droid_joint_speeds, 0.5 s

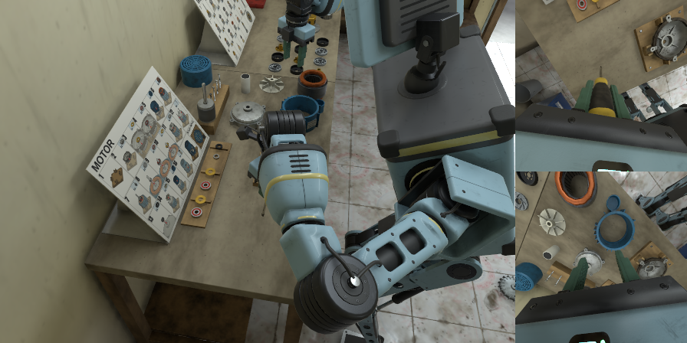R joints 130 71 -81 119 106 -108 0, 396 -352 231, 0 0 -100, -76 64 0, 50. L joints 133 51 -85 124 106 -90 -145, 407 182 225, 11 -13 -98, -64 -77 3, 29. Torso joints 423. Base. Camera 356 770 927, 9 -67 -74, -99 -14 1

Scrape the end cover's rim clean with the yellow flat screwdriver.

[0.00, -0.01, 0.00, -0.01, 0.00, 0.00, 0.00, 0.54, 0.00, 0.00, 0.00, -0.01, 0.00, 0.00, -0.01, 1.00, 0.000, -0.102, 0.030, -0.575]
